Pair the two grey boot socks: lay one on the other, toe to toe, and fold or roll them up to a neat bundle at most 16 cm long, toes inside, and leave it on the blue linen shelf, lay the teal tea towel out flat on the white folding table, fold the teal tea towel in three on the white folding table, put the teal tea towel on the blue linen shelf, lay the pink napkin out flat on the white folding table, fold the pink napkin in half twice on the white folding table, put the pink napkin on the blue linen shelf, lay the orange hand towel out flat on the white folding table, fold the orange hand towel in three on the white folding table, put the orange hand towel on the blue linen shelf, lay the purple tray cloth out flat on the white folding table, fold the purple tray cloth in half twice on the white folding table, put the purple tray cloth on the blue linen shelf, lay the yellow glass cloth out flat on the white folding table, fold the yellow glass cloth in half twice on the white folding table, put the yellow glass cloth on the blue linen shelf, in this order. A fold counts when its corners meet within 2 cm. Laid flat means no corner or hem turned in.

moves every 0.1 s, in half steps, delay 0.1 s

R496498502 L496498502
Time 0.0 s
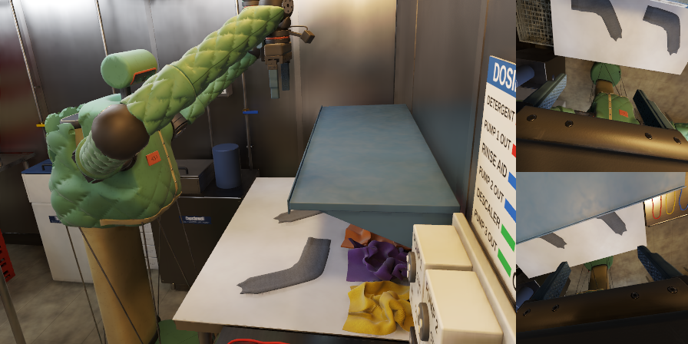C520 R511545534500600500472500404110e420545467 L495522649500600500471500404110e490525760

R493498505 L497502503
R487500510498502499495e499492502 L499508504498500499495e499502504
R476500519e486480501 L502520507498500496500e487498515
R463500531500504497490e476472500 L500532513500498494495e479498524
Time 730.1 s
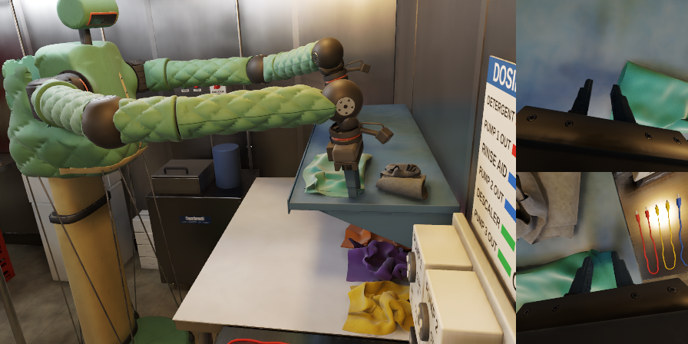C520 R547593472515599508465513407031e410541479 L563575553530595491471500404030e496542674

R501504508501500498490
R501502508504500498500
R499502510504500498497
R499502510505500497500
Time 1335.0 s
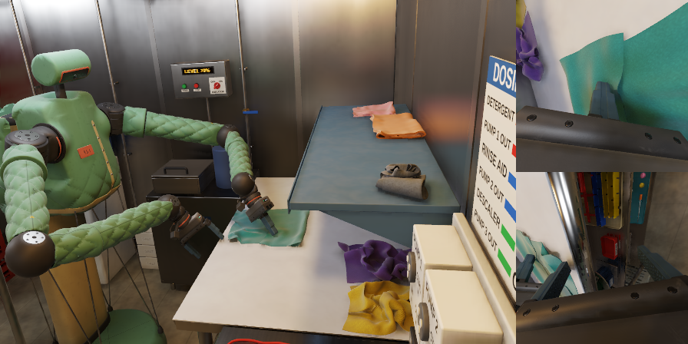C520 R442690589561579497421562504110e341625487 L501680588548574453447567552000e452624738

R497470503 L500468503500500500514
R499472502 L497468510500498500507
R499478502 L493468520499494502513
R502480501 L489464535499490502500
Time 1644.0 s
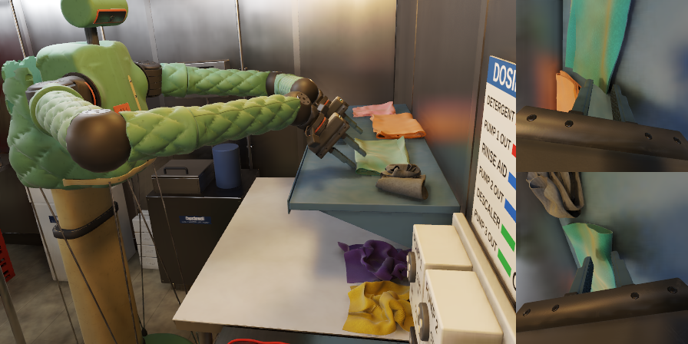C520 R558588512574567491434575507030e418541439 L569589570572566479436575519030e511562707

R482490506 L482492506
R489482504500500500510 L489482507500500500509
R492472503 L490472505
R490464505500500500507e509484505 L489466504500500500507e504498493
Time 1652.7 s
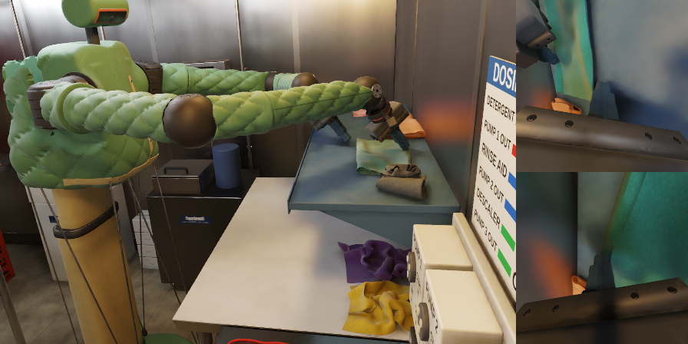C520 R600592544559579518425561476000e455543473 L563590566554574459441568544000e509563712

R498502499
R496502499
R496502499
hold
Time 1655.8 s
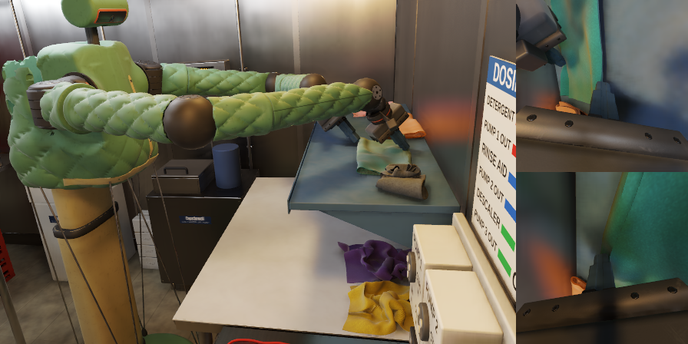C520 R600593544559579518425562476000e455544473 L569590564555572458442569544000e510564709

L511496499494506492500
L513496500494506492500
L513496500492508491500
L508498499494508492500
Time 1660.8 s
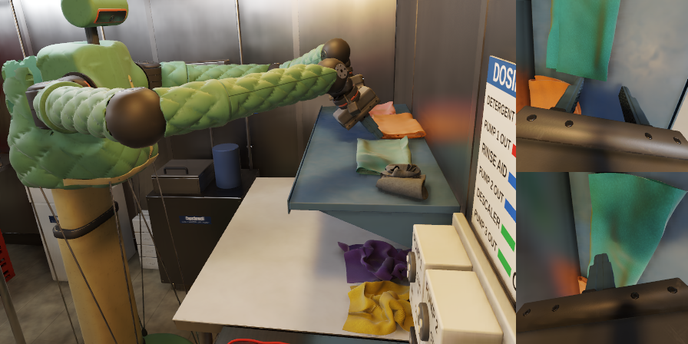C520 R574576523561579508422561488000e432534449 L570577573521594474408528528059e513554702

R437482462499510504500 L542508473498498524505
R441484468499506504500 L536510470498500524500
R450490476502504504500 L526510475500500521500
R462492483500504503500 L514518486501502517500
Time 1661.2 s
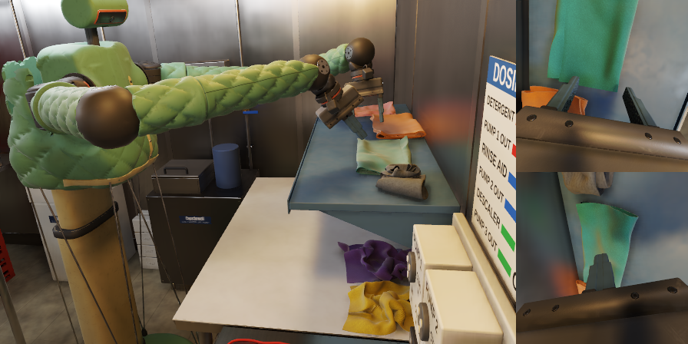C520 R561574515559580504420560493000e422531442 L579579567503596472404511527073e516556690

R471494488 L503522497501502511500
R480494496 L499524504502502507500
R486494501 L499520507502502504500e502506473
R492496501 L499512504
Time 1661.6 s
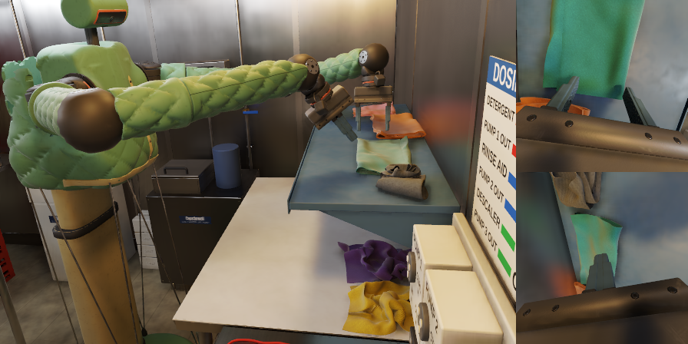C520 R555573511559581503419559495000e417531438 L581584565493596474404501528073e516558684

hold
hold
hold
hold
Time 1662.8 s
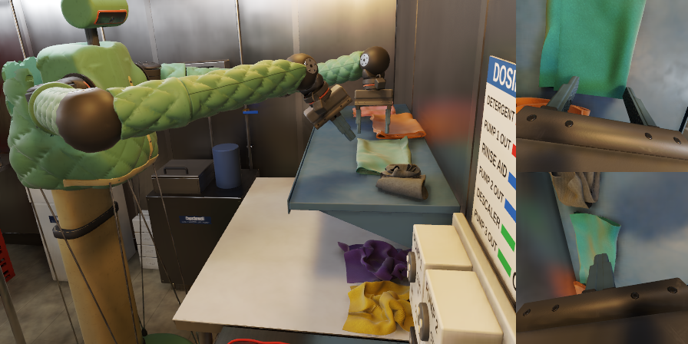C520 R554573511558581503419558495000e416531438 L581586566492596474404500529073e516558685

R514500502500502500500 L502496501499500502507
R526502504 L507494501500500503500
R534506503502504501500 L511494499500502503506
R543510502e551506533 L511492499500502503500
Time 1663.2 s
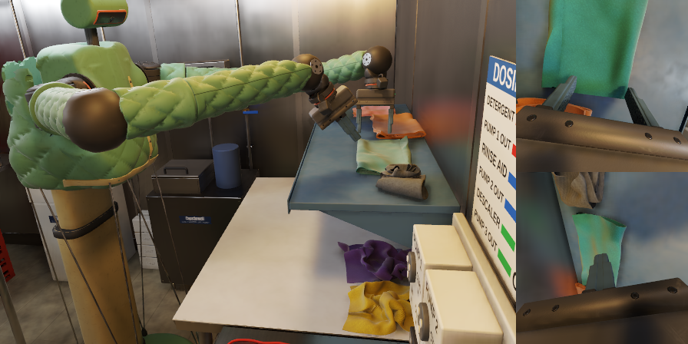C520 R559574511558581503419558496000e419532440 L583585565491596474404498529086e516557683

R547512501499504502500 L510494498500502503504
R545512499499504502500 L510492498502500504500
R540516500499504502500 L510496501502500504505
R540516500500504500500 L511494499500502503500
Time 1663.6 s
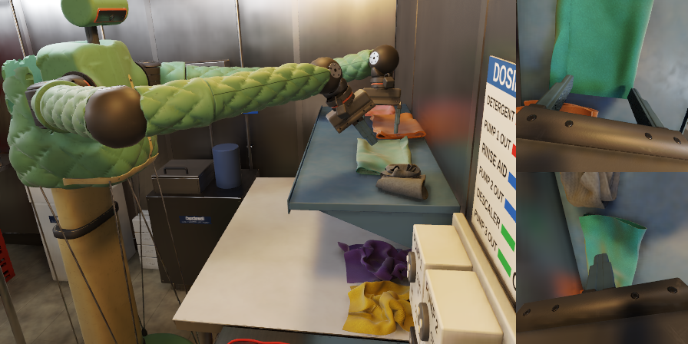C520 R569577510557582501418557498000e426532445 L586585564487596475405495530095e517556679

R540518500500504500500 L511496499500502503505
R541522498500504500500 L514498499502502504500
R544524498 L515502497502502507504
R542524497499502502500 L515504497
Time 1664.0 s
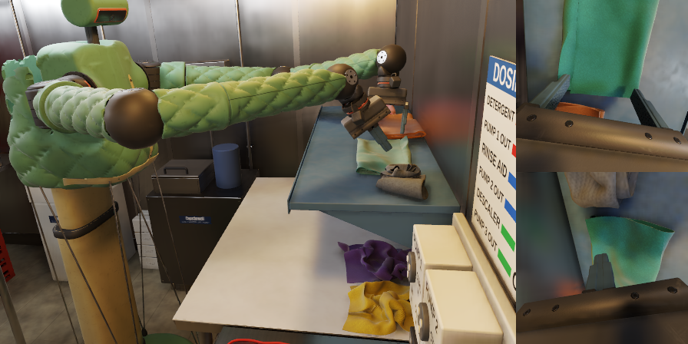C520 R579582510556583500417556501000e433534450 L589585564484596476405492531104e517555675

R535520496499504502500 L514504496502500504500
R524514500 L510500501
R516506500 L503498500
R506500502 L499496502500502500500
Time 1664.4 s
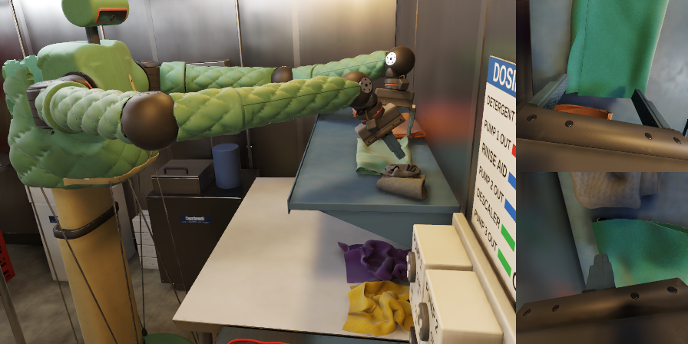C520 R586587509555583499417555502000e439537455 L593586563481595477406488531104e517554670

R499496504 L497496500500502500504
hold
hold
R499498502
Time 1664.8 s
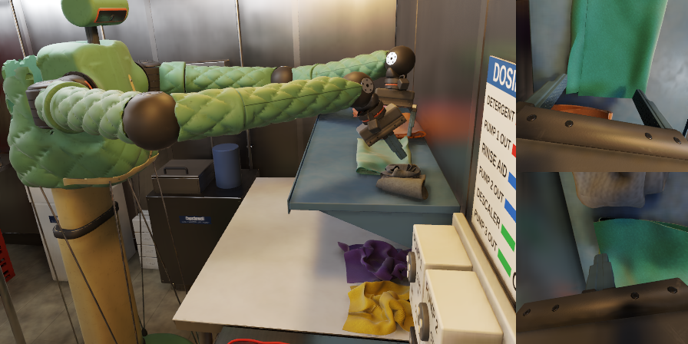C520 R587587509556583499417556502000e439537456 L592586563480595477406488532108e517554669

hold
hold
L497496503
hold
hold
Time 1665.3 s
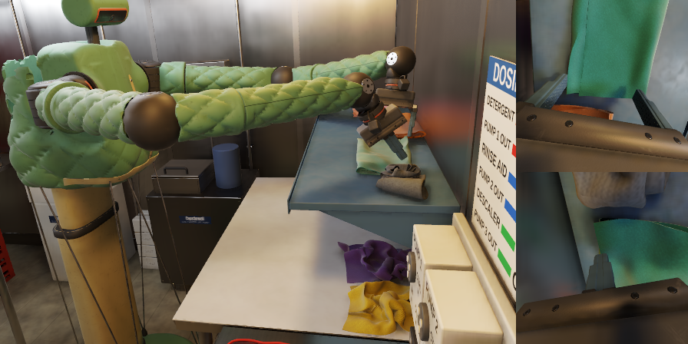C520 R587587509556583499417556502000e439537456 L593586563480595477406488532108e517554669

hold
hold
R497496500
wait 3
R497500503 L493496505
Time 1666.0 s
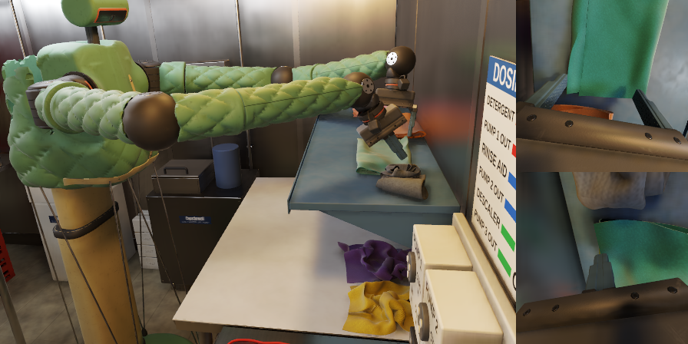C520 R587587509556583499417556502000e439537456 L593586563480595477406488532108e517554669

R499502504 L490498505499500502500
R500506506 L492500503
R500506506 L493500502
R499506504 L496502502
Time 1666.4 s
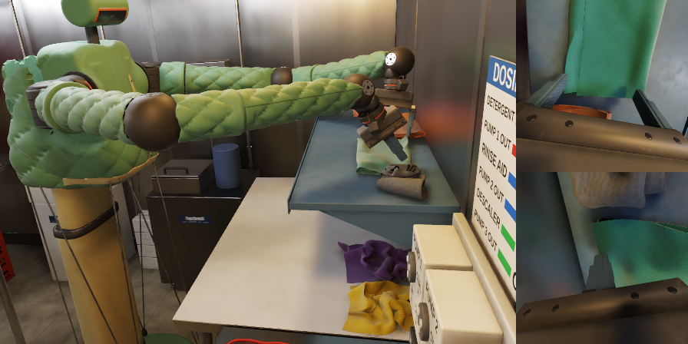C520 R587589509556583499417556502000e440538456 L592587563480595477406488532108e517555670

R496504502 L499504502
R496504502 L499508502
R497502500 L500510500
L502510501
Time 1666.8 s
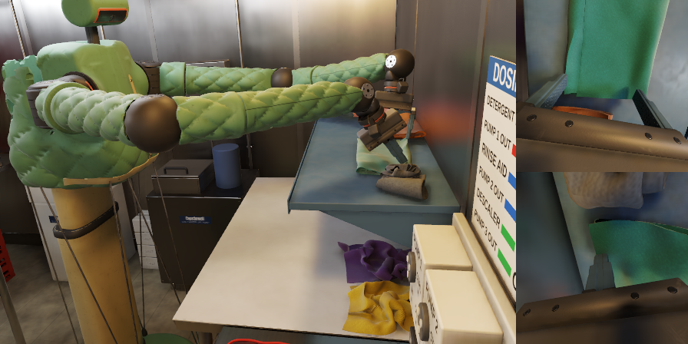C520 R587590509556583499417556502000e440539456 L592589563480595477406488532108e517555670

R497498503 L502504501
R497498503
hold
hold
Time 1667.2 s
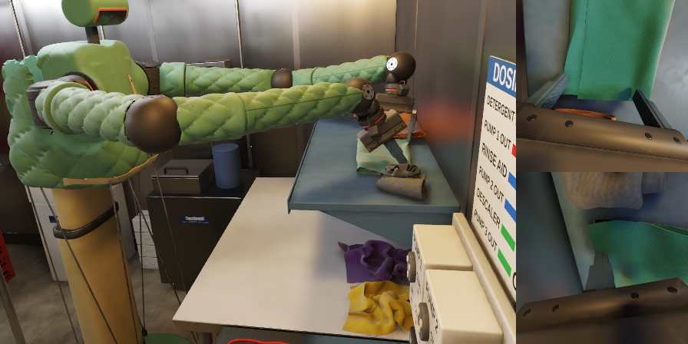C520 R587591509556583499417556502000e440539456 L593590563480595477406488532108e517556669

L497498503
L499500502
L497504500
L497504500
L497504503
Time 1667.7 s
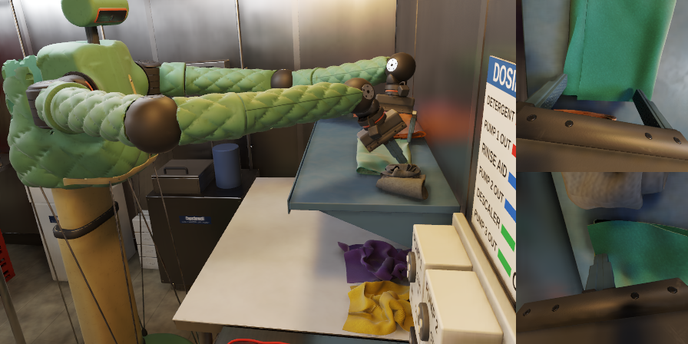C520 R587591509556583499417556502000e440539456 L593591563480595477406488532108e517557669

L497504503
L497506503
hold
hold
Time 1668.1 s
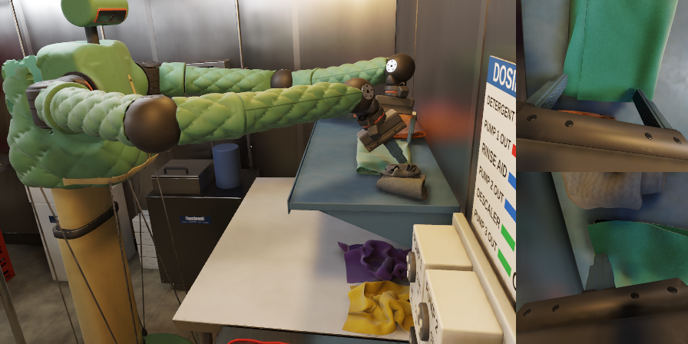C520 R587591509556583499417556502000e440539456 L593592563481595477406489532107e517557669

hold
hold
L497506503
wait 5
R497498503
R497500503
L496504502
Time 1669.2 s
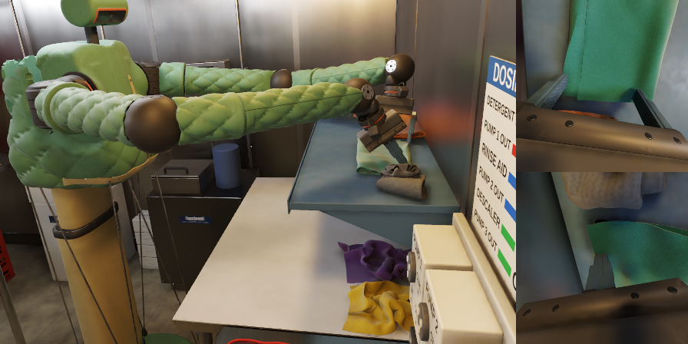C520 R587591509556583499417556502000e440539456 L593592563481595476406489532107e517557669

R499500502
R499500502
R497500503
R497500503
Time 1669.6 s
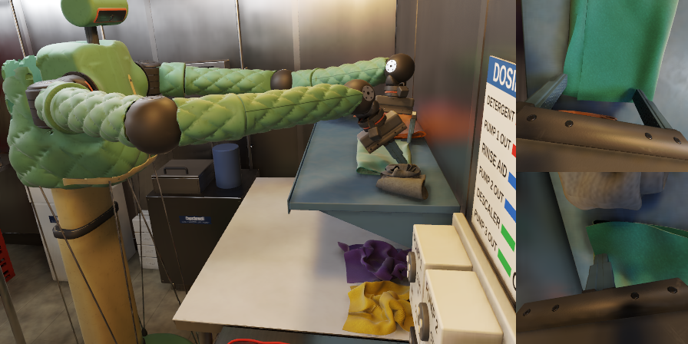C520 R587592509556583499417556502000e440540456 L593592563481595476406489532107e517557669

hold
R497500503
R497500503
hold
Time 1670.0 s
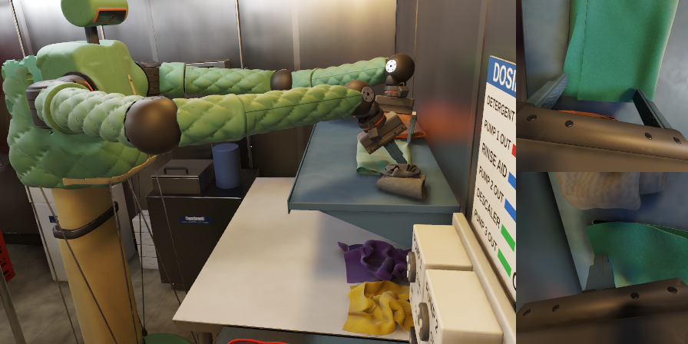C520 R587592509556583499417556502000e440540456 L593592563481595476406489532107e517557669

R499500502
L497506503
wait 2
R497500500
R497500497
R495500496
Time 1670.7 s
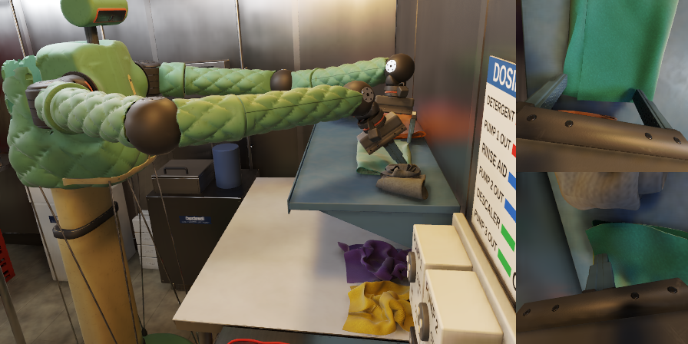C520 R587593509556583499417556502000e440540456 L593592563481595476406489532107e517557669

R495500496
R495500496
R497500495
R497500495
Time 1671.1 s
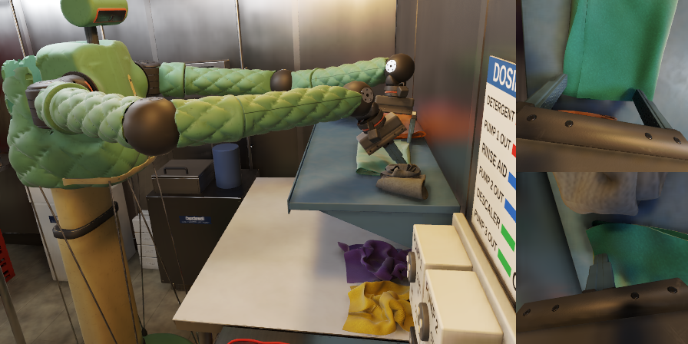C520 R587593508556583499417556502000e439540455 L593592563481595476406489532107e517557669

R495500496
R495500496
R497500495
R497500495
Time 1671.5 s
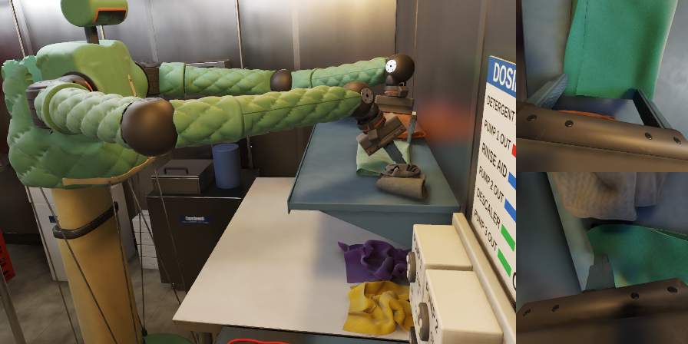C520 R586593507556583499417556502000e439540455 L593592563481595476406489532107e517557669

hold
hold
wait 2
R495500496
R495500493
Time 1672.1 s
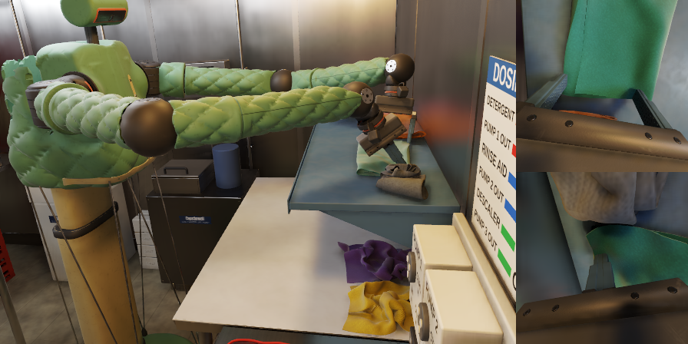C520 R586593506556583499417556502000e438540455 L593592563481595476406489532107e517557669

hold
R497500495
R495500493
R495500493
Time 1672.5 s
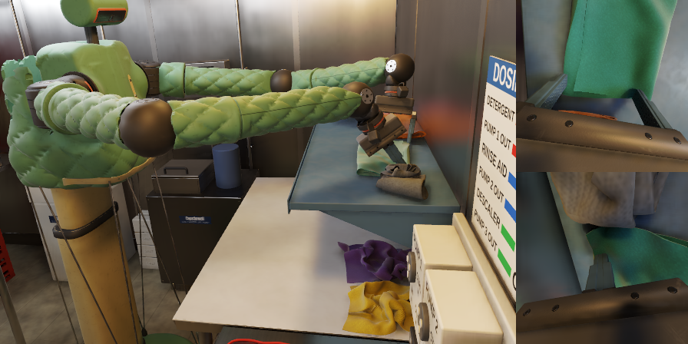C520 R586593505556583499417556502000e438540454 L593592563481595476406489532107e517557669

R497500495 L496506502500498503497
hold
hold
R496500499
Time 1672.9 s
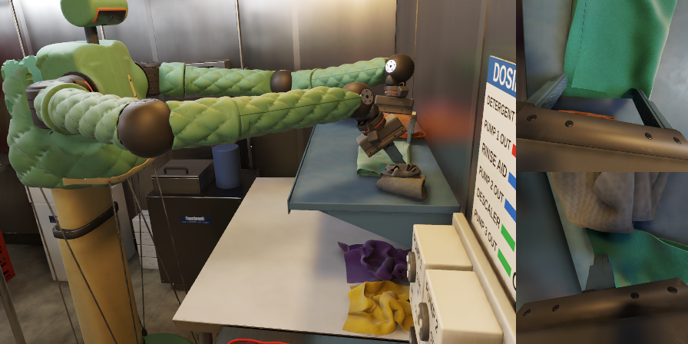C520 R586593504556583499417556502000e437541454 L593592563481595476406489532106e517558669

hold
hold
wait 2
R497496500
R497494500
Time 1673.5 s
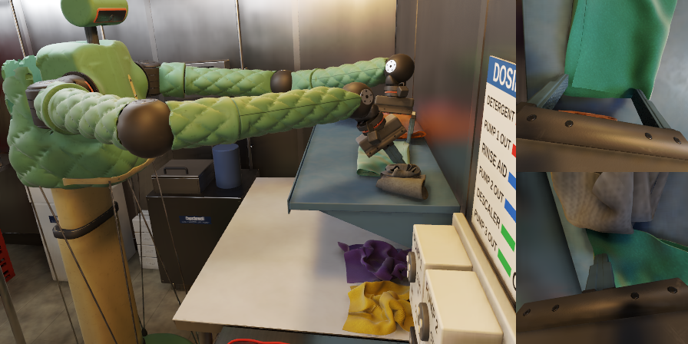C520 R585593504556583499417556502000e437540453 L593592563481595476406489532104e517558670

R500490500
R499484502
R497480503
R498482506
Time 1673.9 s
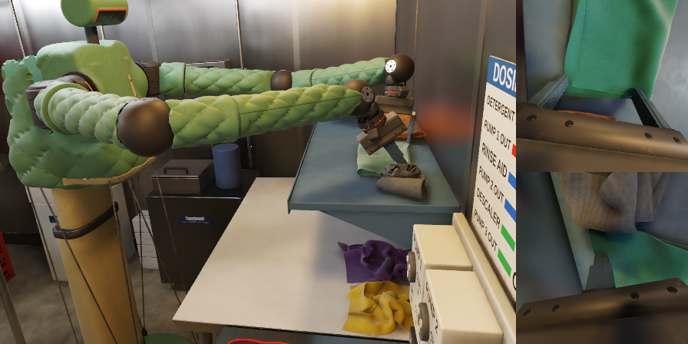C520 R586591504556583499417556502000e437540453 L593592563481595476406489532104e517558670

R504484517
R508484531500498503500
R513482543500496506500
R515482550499494504500
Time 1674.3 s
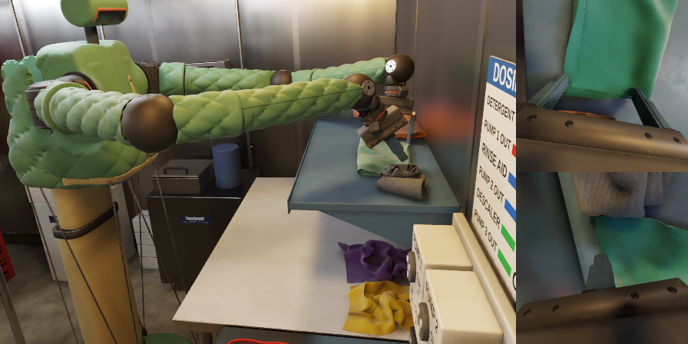C520 R587588507555584499416555501000e439538455 L593592563481595476406489532104e517558670

R515486547500494503500
R511490533500496503500
R504494517
hold
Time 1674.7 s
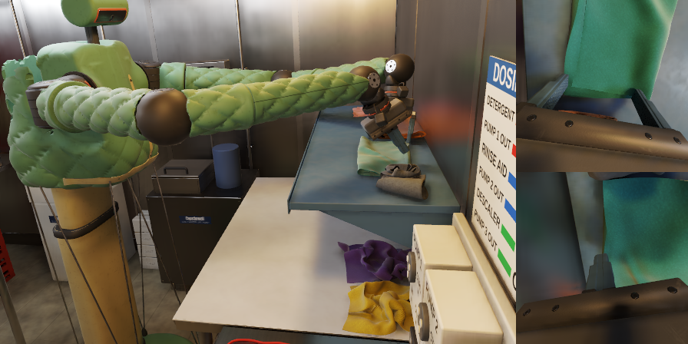C520 R590586516552585501415552498000e444537461 L593592563481595476406489532104e517558670

R496496502
hold
L497504503
R503498505500504500500 L497500503
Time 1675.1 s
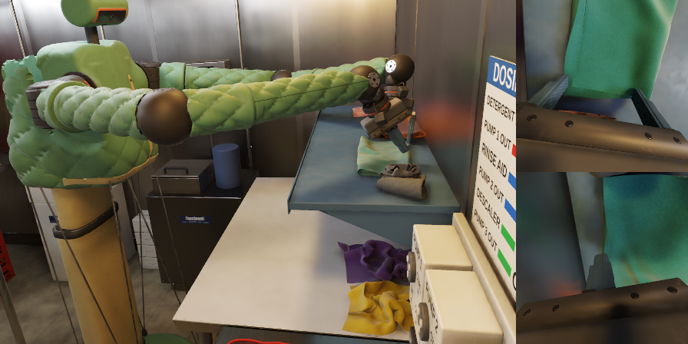C520 R590585516552585501415552498000e445537461 L593592563481595476406489532104e517558670

R508500506499508502500 L496496505503500503503
R512500513500510503500 L497488503505500504503
R515500516500514503500 L496480502503500505496
R513502516500514503500 L494478500
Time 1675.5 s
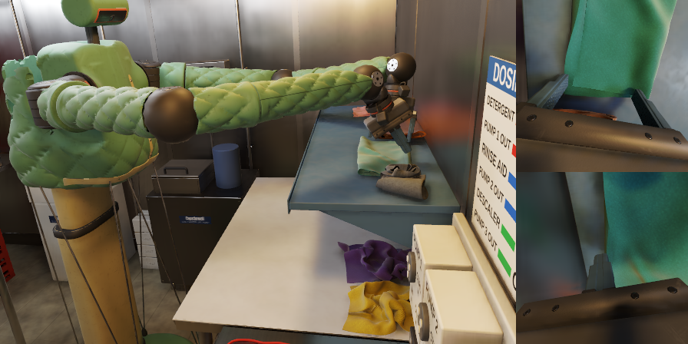C520 R593586517551586498414551504000e447537464 L593591563479595478406487532107e517557669

R508502515499512502500 L496482499502502501489
R503502508499510502500 L497488497502502501500
R502502507500508500500 L497492495500500503486
R502504507500506500500 L497496492
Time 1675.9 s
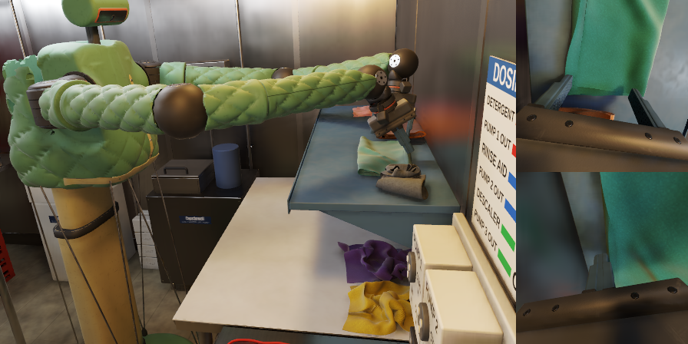C520 R595587520549587494414550511000e451536469 L593588563477595479407485532082e517555666

R502504507500506500500 L496498489500500500488
R500502506500506500500 L496498489500502500500
R499502504 L495498490502502501494
R499502504500502500500 L495498493
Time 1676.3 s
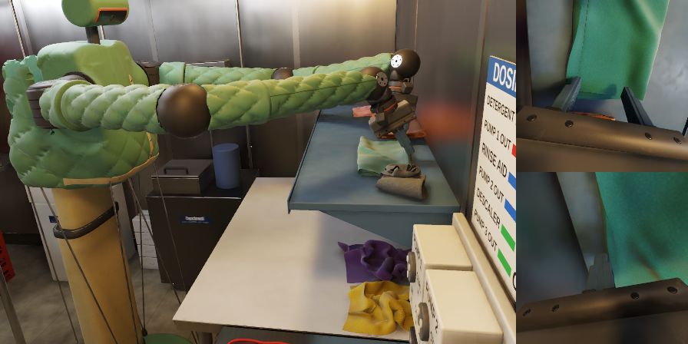C520 R596589521549587492414550515000e453536471 L593588560476595479407484533060e517554664

L495500493
R497502503498502499500 L495502496
R497504503 L496502499
R497506503 L494504500
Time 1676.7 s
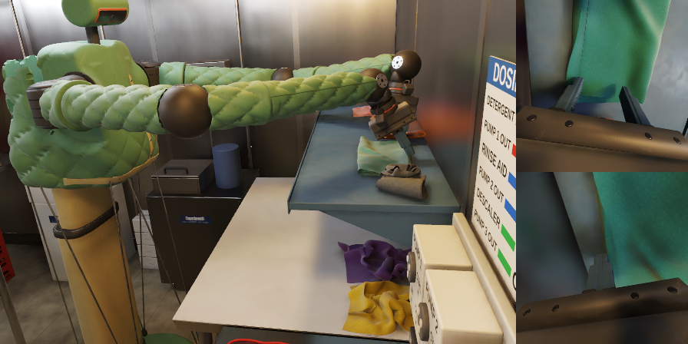C520 R596590521549587490415550516000e453537471 L593589559476595480407484533060e517554662

R499506502 L492506501
R497506503 L492506501
L494502500
R496500502
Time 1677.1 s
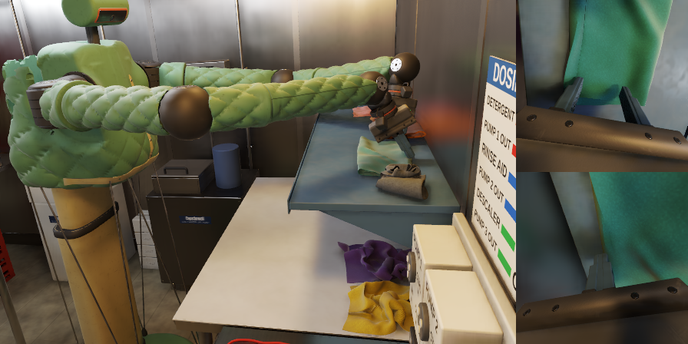C520 R596592522549587490415550515000e453537471 L592591559476595480407484533060e517556663

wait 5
L497498500
hold
hold
hold
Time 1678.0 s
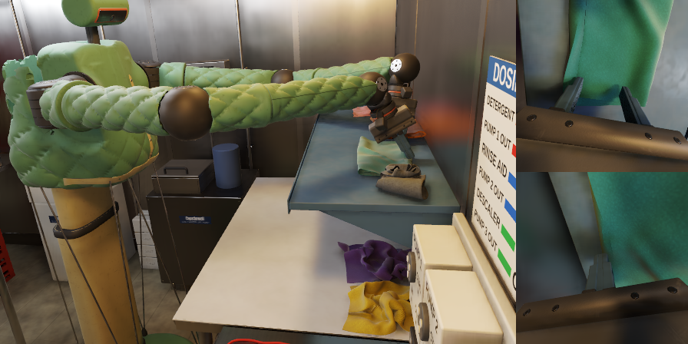C520 R596592522549587490415550515000e453538471 L592591559476595480407484533060e517556662

hold
R497500500
R497504500
R497506500
R497504503
R497506503
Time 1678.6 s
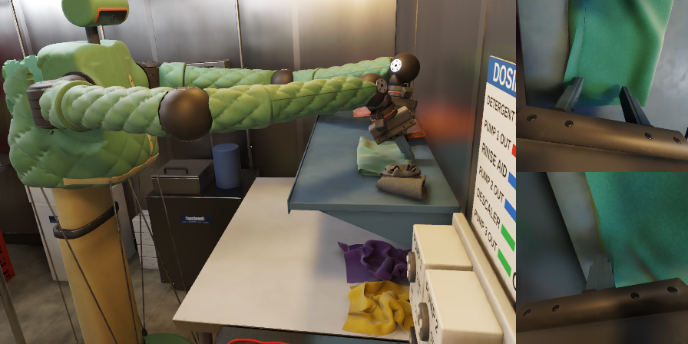C520 R596593521549587490415550515000e453538471 L592591559476595480407484533060e517556662

hold
hold
R497506500502500501500
hold
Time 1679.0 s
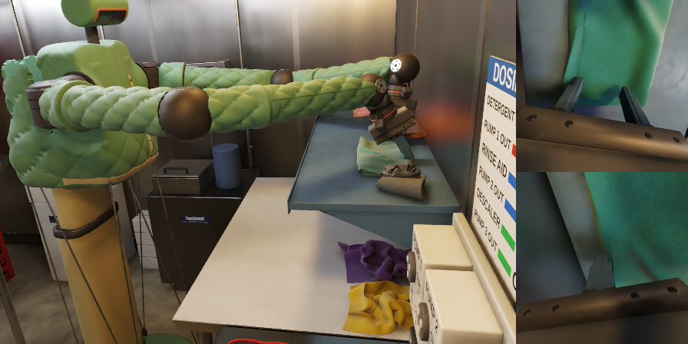C520 R596593522550586490415550516000e453538471 L592591559476595480407484533060e517556662

R499504502
hold
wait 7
L496498502
L496500502
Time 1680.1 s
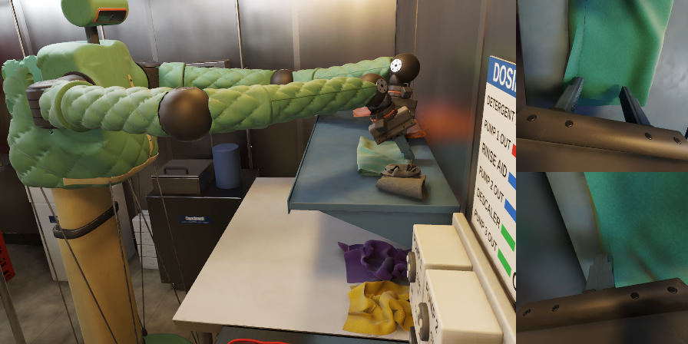C520 R596593522549587491415550516000e454538471 L592591559476595480407484533060e517556662

L497500500
L497500500
hold
L497500500
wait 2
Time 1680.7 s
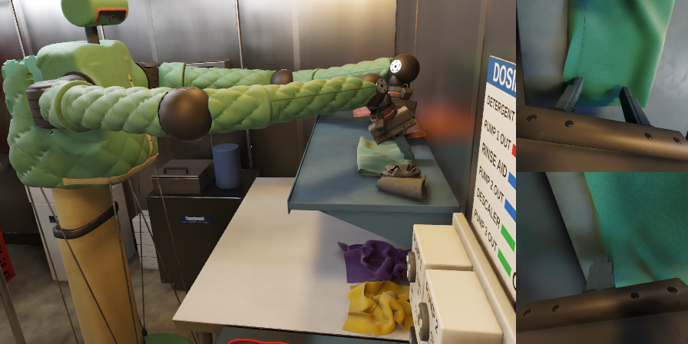C520 R596593522549587491415550516000e454538471 L592591559476595479407484533060e517556662

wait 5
L497500503
L498500506
L499500507
L499500507
L499500507
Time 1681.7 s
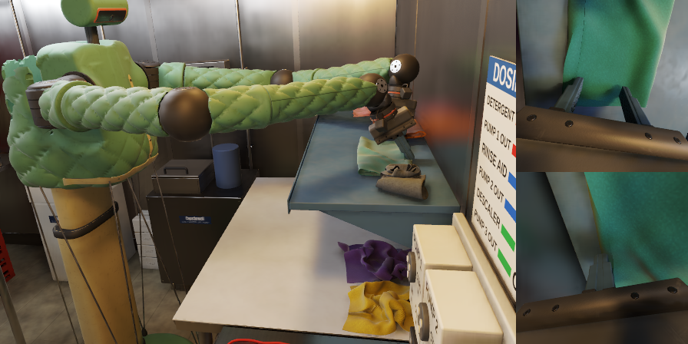C520 R596593522549587491415550516000e454539472 L592591559476595479407484533060e517557663

L501500508
L499500510
L499500510
L499500510
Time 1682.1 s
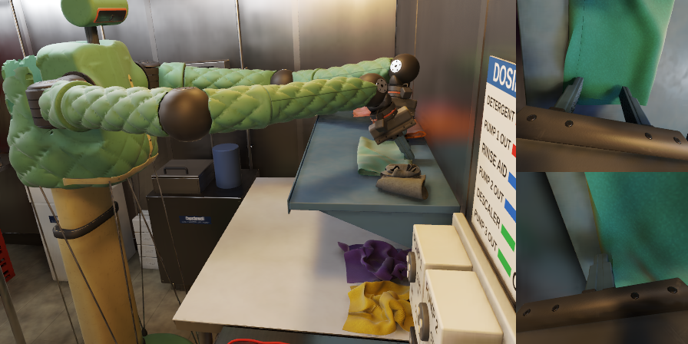C520 R596593522549587491415550516000e454539472 L592591560476595479407484533060e517557663

L499500510
L501500508
L501500508
R497504500 L499500507
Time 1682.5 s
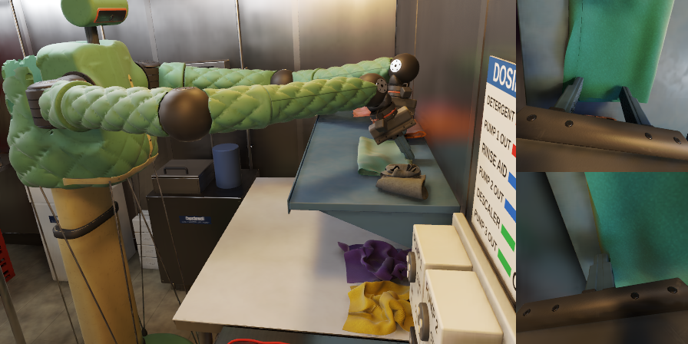C520 R596593522549587491415550516000e454539472 L593591562476595479407484533060e517557664

hold
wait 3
R497502500 L497498503
R496500502 L497494503
R497496500 L497490503
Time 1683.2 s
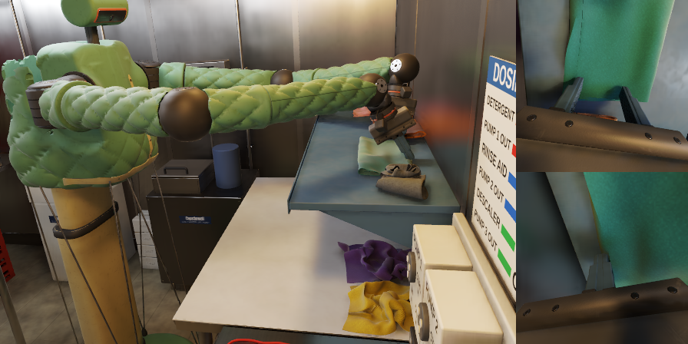C520 R596593522549587491415550516000e453539471 L593591562476595479407484533060e517557665

R497490500 L496484502
R497484500 L494480500
R496480502 L494478500
R496480502 L494480500
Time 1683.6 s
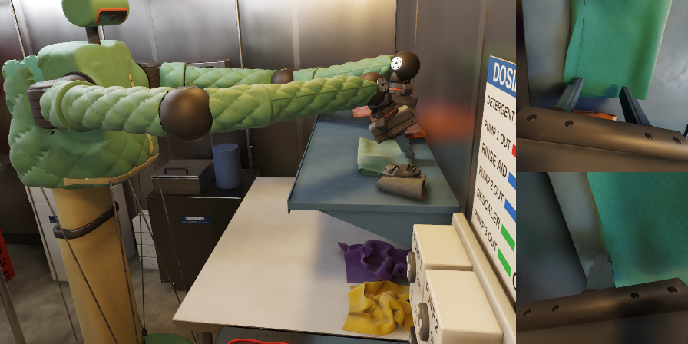C520 R597592521549587491415550516000e453538471 L593589562476595479407484533060e517556665

R494478500 L494482500
R487474494500498500500 L493482502498498499500
R478470486500496500500 L493482505498498493500
R461464475500494503500 L487480510499496489500
